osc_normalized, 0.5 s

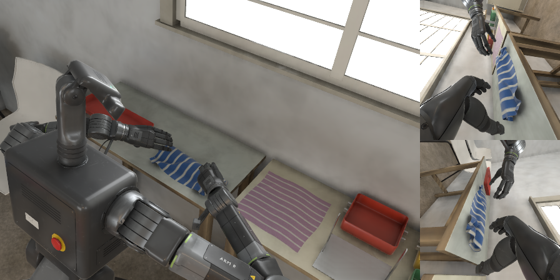R 437 -173 845, 73 4 -68, 18 95 24, 87, tips 15 -5 125, 21 97 125, 4 98 125, -12 98 122, -28 97 106. L 449 96 855, 71 -4 -70, -19 95 -25, 88, tips 15 4 125, 21 -99 126, 4 -98 126, -12 -98 122, -27 -98 106. Base. Camera -319 -608 1757, 65 41 -64, 58 -81 7

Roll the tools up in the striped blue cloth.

[0.082, 0.112, 0.164, 0.269, 0.331, -0.287, -0.91, 0.000, 0.000, 0.000, 0.000, 0.000, 0.000, 0.000, 0.000, 0.000, 0.000, 0.000, 0.000, 0.000, 0.000, 0.000, 0.092, -0.023, 0.108, -0.251, 0.338, 0.209, -0.92, 0.000, 0.000, 0.000, 0.000, 0.000, 0.000, 0.000, 0.000, 0.000, 0.000, 0.000, 0.000, 0.000, 0.000, 0.000, 0.000, 0.000, 0.000]
